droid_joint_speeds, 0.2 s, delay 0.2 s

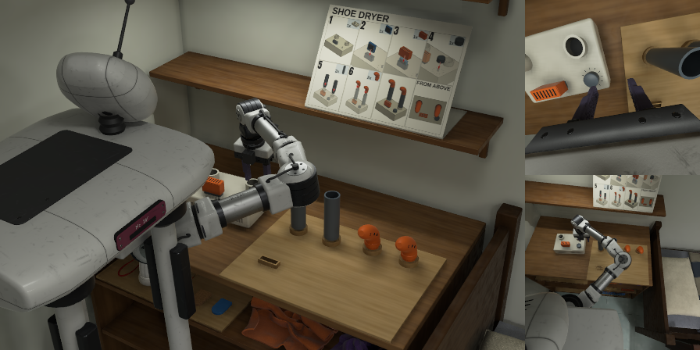R joints 48 100 -84 102 96 -91 53, 758 35 989, 10 -1 -100, 4 -100 1, 54. Torso joints 640. Base. Camera -778 -937 2064, 73 46 -51, 51 -86 -3

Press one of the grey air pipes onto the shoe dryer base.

[0.55, -0.02, 0.16, 0.12, -0.12, 0.15, -0.41, 0.39, -0.004, 0.000, 0.000, 0.00]
